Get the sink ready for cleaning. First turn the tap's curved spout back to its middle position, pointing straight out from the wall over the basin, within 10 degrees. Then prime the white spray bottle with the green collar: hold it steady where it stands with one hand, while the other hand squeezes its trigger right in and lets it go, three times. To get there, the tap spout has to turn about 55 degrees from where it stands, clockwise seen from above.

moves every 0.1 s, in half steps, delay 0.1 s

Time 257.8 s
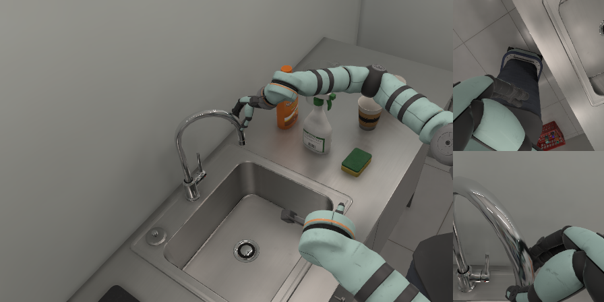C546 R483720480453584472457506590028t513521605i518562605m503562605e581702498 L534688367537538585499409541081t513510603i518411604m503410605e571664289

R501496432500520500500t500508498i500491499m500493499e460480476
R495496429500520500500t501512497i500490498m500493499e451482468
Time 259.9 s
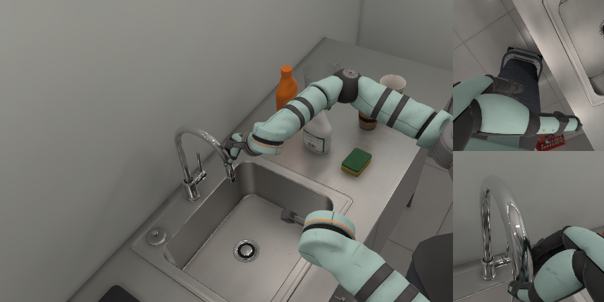C546 R474720450446584490492507599018t514526604i517556605m503555605e558688477 L533688367537538585499409541060t565462591i520390592m503389599e572664289

Lt485453473i502490490m500483487
Lt483476486i501497497m500494494
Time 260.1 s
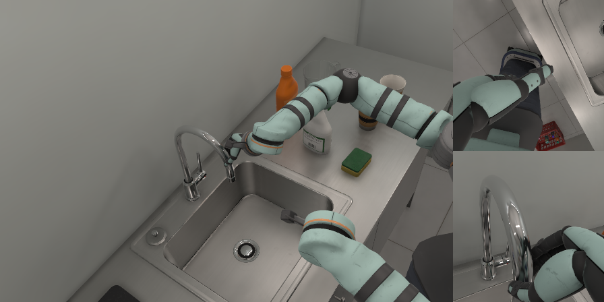C546 R474720450446584490492507599018t514526604i517556605m503555605e558688477 L533688367537538585499409541036t562429572i522383586m503378593e572664289

Lt492494498i501500500m500506504
Rt496509497 Lt493504507i501509508m501542518
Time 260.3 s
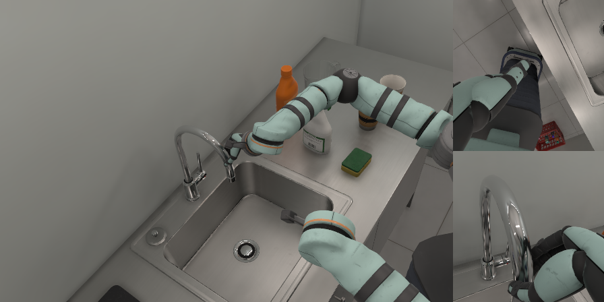C546 R474720450446584490492507599018t514526604i517556605m503555605e558688477 L533688367537538585499409541024t551415564i522382584m503376590e572664289

Lt489511513i502515512m501581501
Lt482516513i502521515m501582466
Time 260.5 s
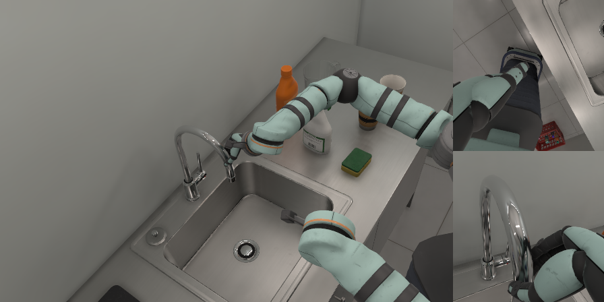C546 R474720450446584490492507599018t514526604i517556605m503555605e558688477 L533688367537538585499409541006t546420571i523389591m504413606e572664289

Lt480513508i502514509m501554452
Lt487509504i500510505
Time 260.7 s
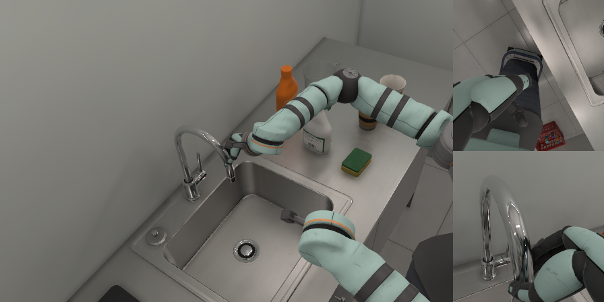C546 R474720450446584490492507599018t514526604i517556605m503555605e558688477 L533688367537538585499409541000t534429578i525401599m504465571e572664289

Lt494503499i500506503m500502486
Lt499503501i499505502m500500494
